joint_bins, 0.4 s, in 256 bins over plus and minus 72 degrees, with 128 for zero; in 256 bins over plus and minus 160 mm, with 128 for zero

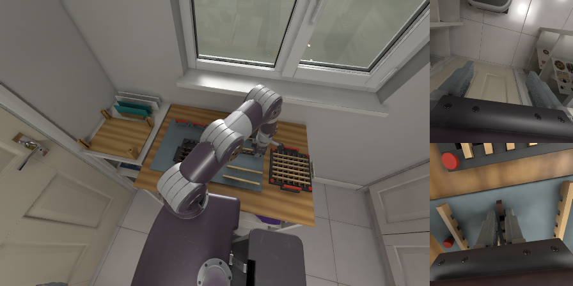R joints 126 65 4 89 1 22 -126, -198 -544 35, 1 0 -100, 2 100 0, 18. L joints -5 15 28 111 0 27 5, 382 156 205, 0 0 -100, 0 100 0, 94. Torso joints 783. Base. Head -80 58. Camera -49 -71 845, 9 -52 -85, -98 -18 0

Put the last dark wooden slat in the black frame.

128 128 128 128 126 128 130 0 128 128 128 128 128 128 128 255 128 128 128 128 128 128
